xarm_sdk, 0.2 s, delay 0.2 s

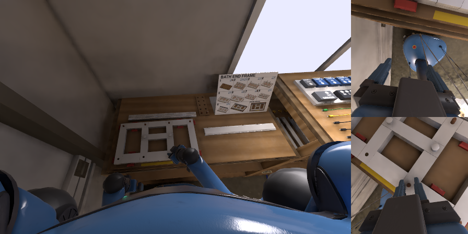R 345 1 872, 37 37 -85, 71 -70 0, 26. L 174 220 864, 0 0 -100, 0 -100 0, 94. Base. Head -4 56. Camera 100 -5 1621, 56 -4 -83, -7 -100 0
right.set_servo_cartesian([344.6, 0.8, 871.5, 179.8, -31.8, 45.3])
right.set_gripper_position(235)
left.set_servo_cartesian([174.1, 219.7, 864.0, 179.9, -0.1, 0.2])
left.set_gripper_position(850)
base.move(0.0, 0.0, 0.0)
head.move(-4.2, 56.0)

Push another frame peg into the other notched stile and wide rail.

right.set_servo_cartesian([396.8, -40.9, 897.8, 179.9, -31.9, 49.0])
left.set_servo_cartesian([174.3, 219.8, 864.2, 179.9, -0.1, 0.2])
base.move(-0.1, 0.1, 0.0)
